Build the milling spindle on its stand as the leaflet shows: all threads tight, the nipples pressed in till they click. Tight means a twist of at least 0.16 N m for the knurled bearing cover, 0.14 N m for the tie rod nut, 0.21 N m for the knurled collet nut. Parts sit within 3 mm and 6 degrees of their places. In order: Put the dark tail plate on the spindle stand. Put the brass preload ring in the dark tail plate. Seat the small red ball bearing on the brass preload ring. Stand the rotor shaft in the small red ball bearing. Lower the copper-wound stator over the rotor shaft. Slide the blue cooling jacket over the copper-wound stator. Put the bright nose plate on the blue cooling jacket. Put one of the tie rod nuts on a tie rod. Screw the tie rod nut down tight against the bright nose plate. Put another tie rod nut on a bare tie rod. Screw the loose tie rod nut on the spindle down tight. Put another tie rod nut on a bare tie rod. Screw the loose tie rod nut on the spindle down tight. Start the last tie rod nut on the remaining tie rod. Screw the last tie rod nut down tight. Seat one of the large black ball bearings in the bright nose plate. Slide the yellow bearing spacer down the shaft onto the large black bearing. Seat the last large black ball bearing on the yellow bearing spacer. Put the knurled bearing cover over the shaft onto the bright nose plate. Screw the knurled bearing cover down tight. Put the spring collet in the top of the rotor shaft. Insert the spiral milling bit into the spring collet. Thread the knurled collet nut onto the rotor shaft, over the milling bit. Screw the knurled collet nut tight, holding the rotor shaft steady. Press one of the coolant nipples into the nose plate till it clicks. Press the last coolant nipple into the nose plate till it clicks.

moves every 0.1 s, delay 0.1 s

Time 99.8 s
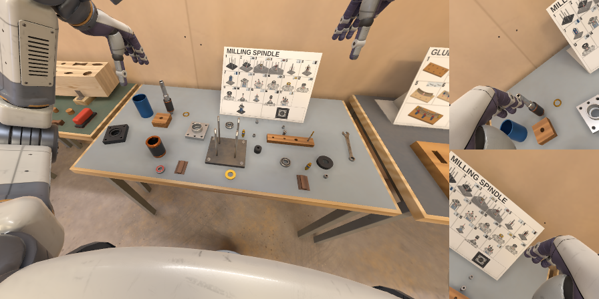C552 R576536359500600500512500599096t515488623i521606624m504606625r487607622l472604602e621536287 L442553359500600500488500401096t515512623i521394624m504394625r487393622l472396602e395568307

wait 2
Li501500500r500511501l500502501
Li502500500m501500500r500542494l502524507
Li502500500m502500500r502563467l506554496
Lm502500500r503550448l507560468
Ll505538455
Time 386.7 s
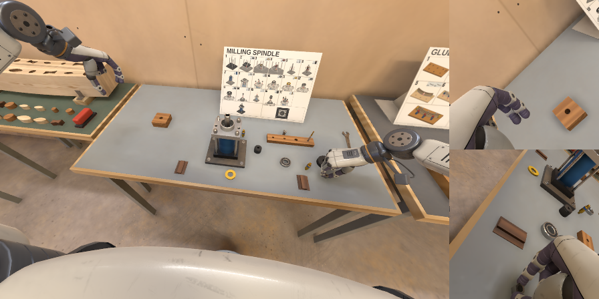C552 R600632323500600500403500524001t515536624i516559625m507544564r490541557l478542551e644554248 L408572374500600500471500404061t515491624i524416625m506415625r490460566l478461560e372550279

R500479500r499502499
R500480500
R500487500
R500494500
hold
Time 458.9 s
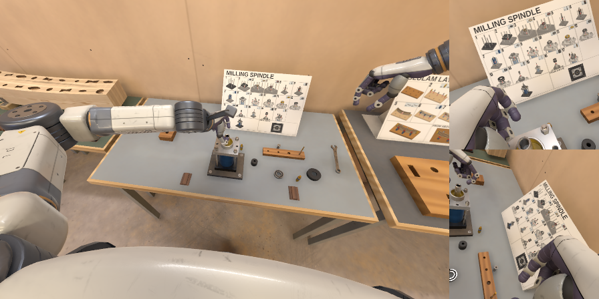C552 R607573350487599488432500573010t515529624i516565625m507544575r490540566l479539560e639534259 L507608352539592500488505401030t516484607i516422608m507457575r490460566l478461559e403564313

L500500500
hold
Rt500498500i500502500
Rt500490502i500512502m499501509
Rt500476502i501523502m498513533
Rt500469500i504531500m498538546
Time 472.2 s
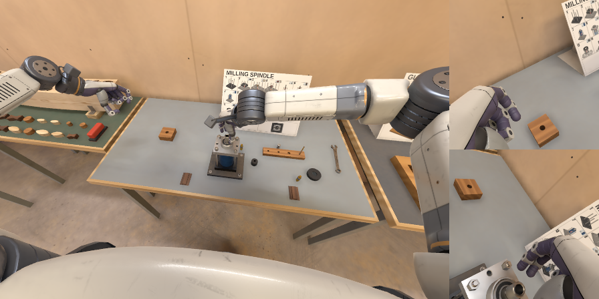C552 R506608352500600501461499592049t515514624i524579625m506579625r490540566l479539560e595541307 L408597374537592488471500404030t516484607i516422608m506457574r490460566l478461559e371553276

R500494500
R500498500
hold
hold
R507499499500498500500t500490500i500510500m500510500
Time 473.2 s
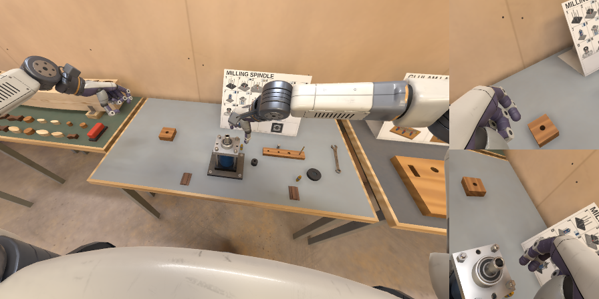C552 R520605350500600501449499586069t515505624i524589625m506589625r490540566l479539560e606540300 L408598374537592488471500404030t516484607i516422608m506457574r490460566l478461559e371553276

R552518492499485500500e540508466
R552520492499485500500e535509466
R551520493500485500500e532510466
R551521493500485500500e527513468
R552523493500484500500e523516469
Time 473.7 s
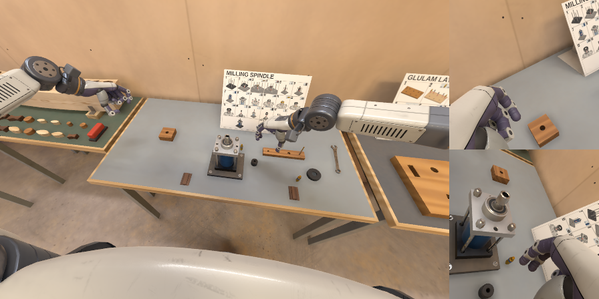C552 R547615347500600501427499569069t515504624i524589625m506589625r490540566l479539560e627544283 L408598374537592489471500404030t516484607i516422608m506457574r490460566l478461559e371554276

R551524493500484500500e519518472
R550524493500484500500
R550524493500485500500
R549526492500485499500
R548526493500484499500
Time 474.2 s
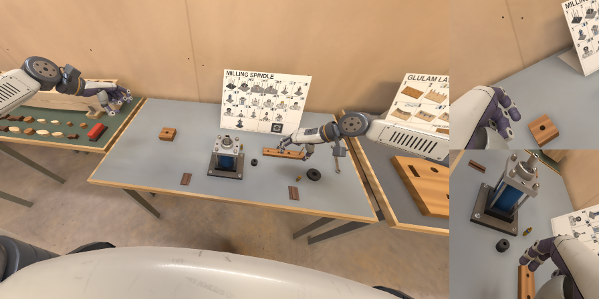C552 R574628343499600500412499547069t515504624i524589625m506589625r490540566l479539560e636554269 L408598374537592488471500404030t516484607i516422608m506457574r490460566l478461559e371553276

R548528493500484499500
R547529494500485500500e500513497
R543530494500485500500e497513504
R536529495500486499500e495514507
R526525496500489499500e495512507
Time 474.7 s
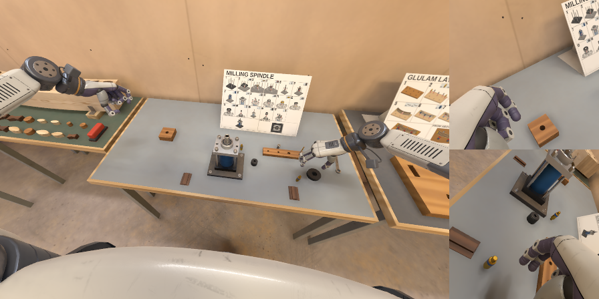C552 R598643339499600500402499521069t515504624i524589625m506589625r490540566l479539560e637562265 L408598374537592488471500404030t516484607i516422608m506457574r490460566l478461559e371553276

R517518498500493500500
R508510499
R502503500500499499500
hold
hold
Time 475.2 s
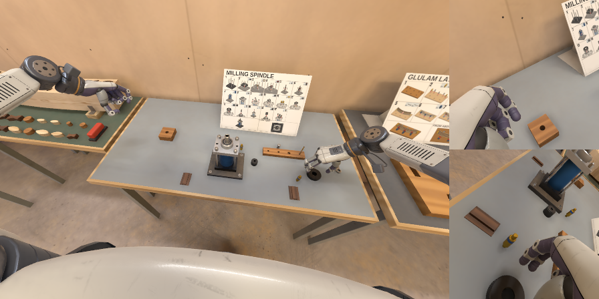C552 R604649339500600500401500512069t515504624i524589625m506589625r490540566l479539560e636566267 L408597374537592488471500404030t516484607i516422608m506457574r490460566l478461559e371553276

R501506500
R501512501
R501518501
R500519501
R500515501
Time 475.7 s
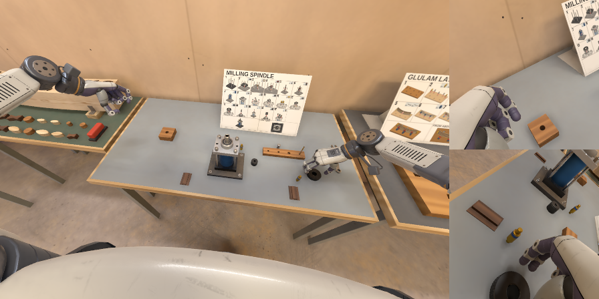C552 R604654339500600500401500512069t515504624i524589625m506589625r490540566l479539560e635568268 L408597374537592488471500404030t516484607i516422608m506457574r490460566l478461559e371553276

R500509501
hold
R500501500
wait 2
Rt500506500i500495500m500495500
hold
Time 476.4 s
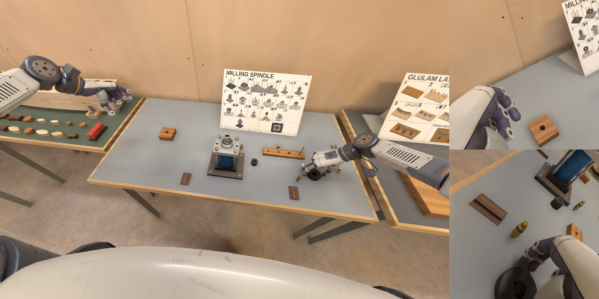C552 R604658339500600500401500512069t515505624i524589625m506589625r490540566l479539560e633570270 L408597374537592488471500404030t516484607i516422608m506457574r490460566l478461559e371553276

Ri500495500m500495500
Rt500505500i500495500m500495500
Ri500495500m500495500
Rt500504500i500495500m500495500
Rt500499500i499500500m500495500
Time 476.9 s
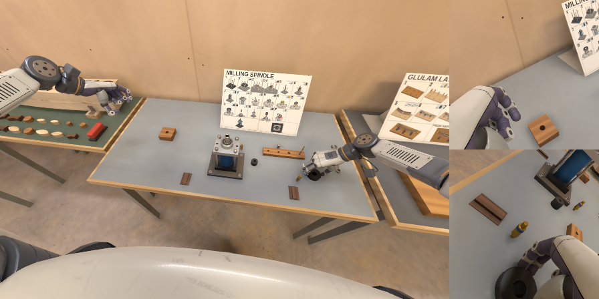C552 R604658339500600500401500512054t515512624i524581625m506580625r490540566l479539560e633570269 L408597374537592488471500404030t516484607i516422608m506457574r490460566l478461559e371553276

Rt500503500i499499500m500499500
Rt500511499i499496499m500498499r500500498l500500498
Rt501518498i500492499m500495499r500500497
Rt501518498i500491500m500493499r500500497l501500497
Rt501518497i499489499m500491498r500500497
Rm500491498r500500497l501501497
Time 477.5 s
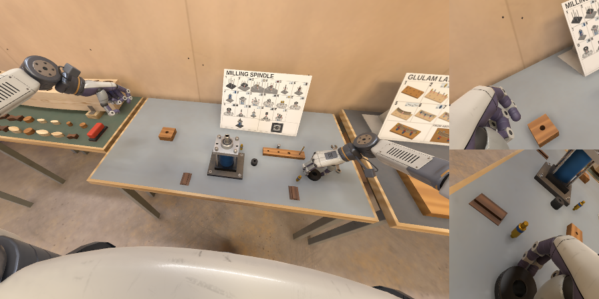C552 R604658339500600500401500512051t515514624i524581625m506579625r490540563l479539558e633570269 L408597374537592488471500404030t516484607i516422608m506457574r490460566l478461559e371553276

Rr500500497
Rr500500497l500500498
Rr500501497l500500498
hold
Rr500501498l500501498
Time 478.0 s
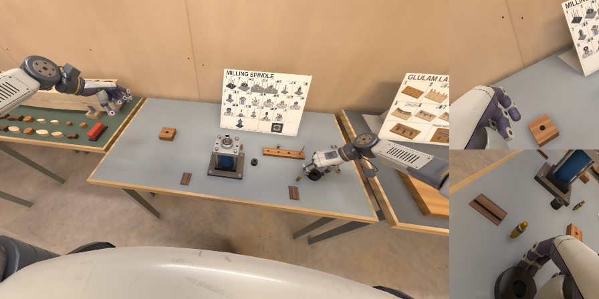C552 R604658339500600500401500512050t515514624i523580625m506578625r490541558l479540553e633570269 L408597374537592488471500404030t516484607i516422608m506457574r490460566l478461559e371553276

R500499500
R500496500
R500490500t502518498r499501499l500501499
R500481500
R500478500e505487496
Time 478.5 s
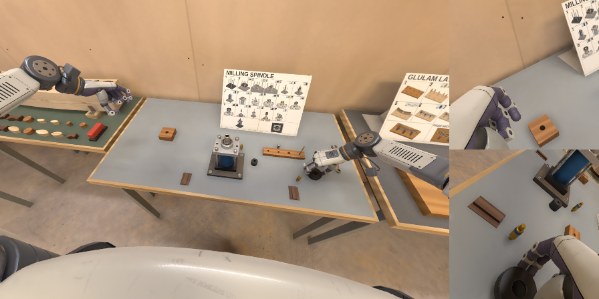C552 R604655339500600500401500513050t515514624i523580625m506578625r490542557l478541552e634570269 L408597374537592488471500404030t516484607i516422608m506457574r490460566l478461559e371553276

R500480500
R500487500
R500494500
hold
hold
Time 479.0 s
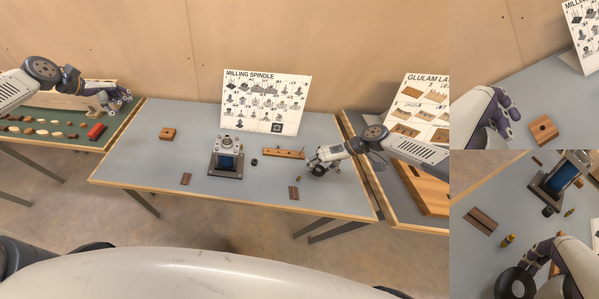C552 R604648339500600500401500512050t515514624i523580625m506578625r490542556l478542551e636565267 L408598374537592488471500404030t516484607i516422608m506457574r490460566l478461559e371553276

hold
R497492500
R492483501
R483472503
R474465504
R465463505e500482505
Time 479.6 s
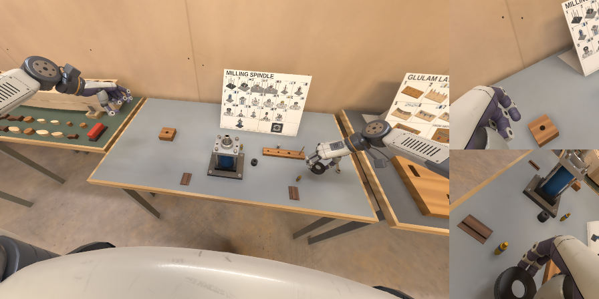C552 R601641340500600500401500513050t515514624i523580625m506578625r490542556l478542551e636563266 L408598374537592488471500404030t516484607i516422608m506457574r490460566l478461559e371553276

R458464506500500501500
R453467507
R451471507499500501500
R450474507
R449476507e487488523 Le500499500
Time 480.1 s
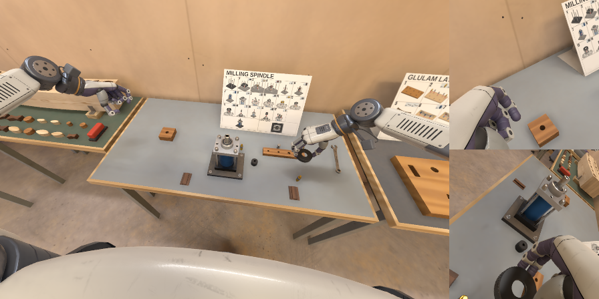C552 R579623343499600500401500513050t515514624i523580625m506578625r490542556l478542551e635556271 L408598374537592488471500404030t516484607i516422608m506457574r490460566l478461559e371553276

R447477508e484487525
R447478508e482489526
R446480507e478489528
R446481508500500501500e476489528
R445482508e473488528
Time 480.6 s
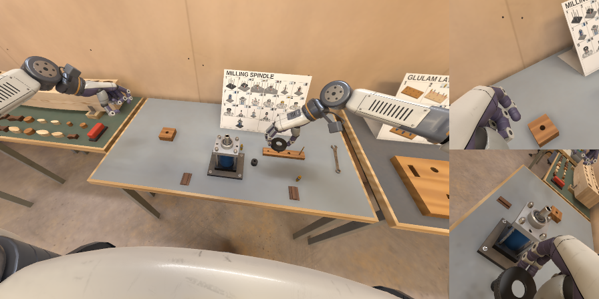C552 R551612347499600499401499513050t515514624i523580625m506578625r490542556l478542551e626550284 L408598374537592488471500404030t516484607i516422608m506457574r490460566l478461559e371553276

R445484508
R445487507
R444489508500500501500e465493527
R448495508e462493526
R453499507
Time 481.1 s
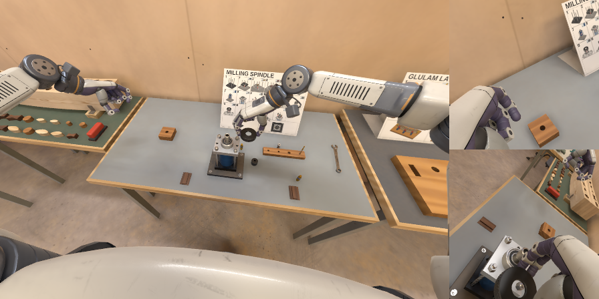C552 R522604350498600499401499512050t515514624i523580625m506578625r490542556l478542551e609545299 L408597374537592488471500404030t516484607i516422608m506457574r490460566l478461559e371553276

R465503505
R476504503
R489503501
R497501500
hold
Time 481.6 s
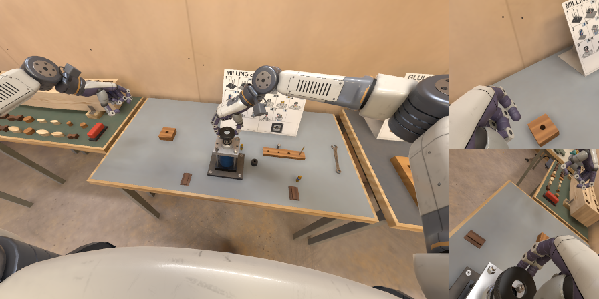C552 R506605352498600498401498512050t515514624i523580625m506578625r490542556l478542551e597545306 L408598374537592488471500404030t516484607i516422608m506457574r490460566l478461559e371553276

hold
R501502501
R502505501
R502508501
R501510501
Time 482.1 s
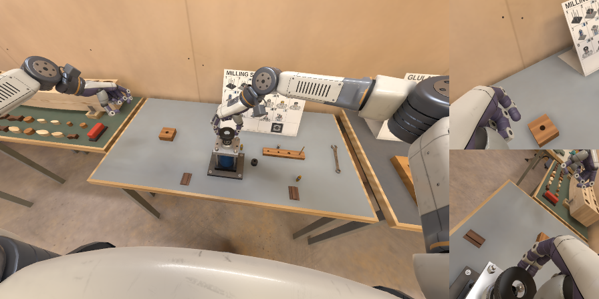C552 R506606353498600499401498512050t515514624i523580625m506578625r490542556l478542551e597546306 L408598374537592488471500404030t516484607i516422608m506457574r490460566l478461559e371553276

R500515500
R500519500
R500518500e498507501
R500513500
R500508500
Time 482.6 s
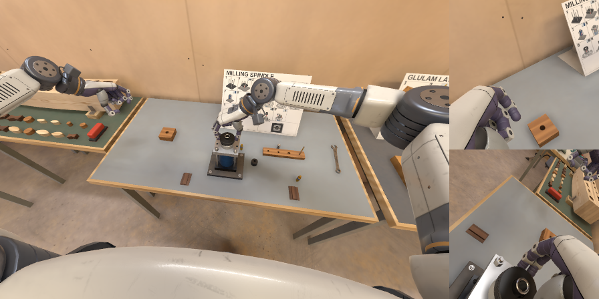C552 R506614353498600499401498512050t515514624i523580625m506578625r490542556l478542551e596550307 L408598374537592488471500404030t516484607i516422608m506457574r490460566l478461559e371553276

R500507500
R500504500501500499500
R500501500501502498500
R500501500501512498500t500518498r500501499e499479500
R500501501500524499500
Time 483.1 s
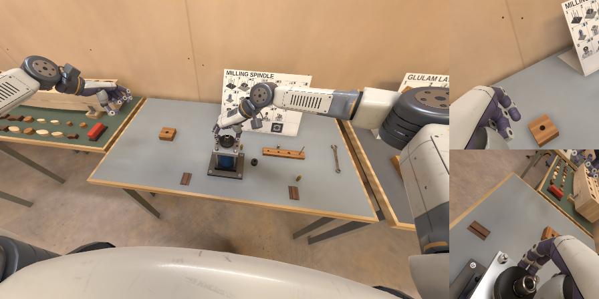C552 R506616353499600500401499513050t516514624i524580625m506578625r490542556l478542551e596550307 L408597374537592489471500404030t516484607i516422608m506457574r490460566l478461559e371553277

R501501501500530499500e493455498
R501501501500529500500
R500501501500527500500e483460498
R500501500500525500500e489479499
R500501500500525500500e498501501
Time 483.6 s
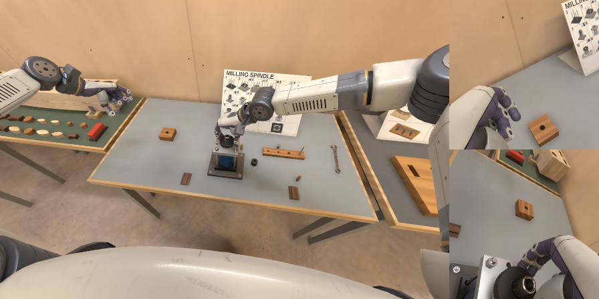C552 R506617353500600500417500556050t516513625i524579625m507578625r490543556l478542551e591530306 L408598375537592489471500404030t516484607i516422608m506457574r490460566l478461559e371553277

R500502501499527500500e505519503
R500502501499538500500e503531506
R500501501500549500500
R500501502501554500500
R500501502500552499500e463509513
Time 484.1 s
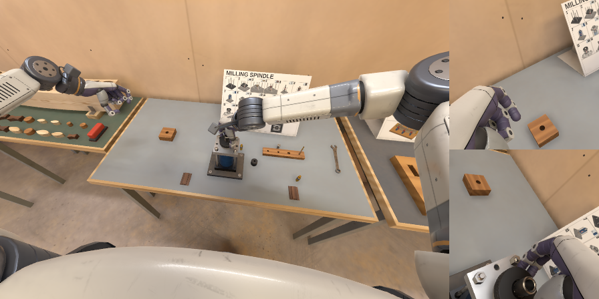C552 R506617353499600499465500594050t515513625i524579625m506577625r490543556l478542551e590537308 L408597375537592489471500404030t516484607i516422608m506457574r490460566l478461559e371553277

R500501502500533499500
R500501502500514499500t503520497i500493499m500495499
hold
hold
Rt504516499i499495500m500496500
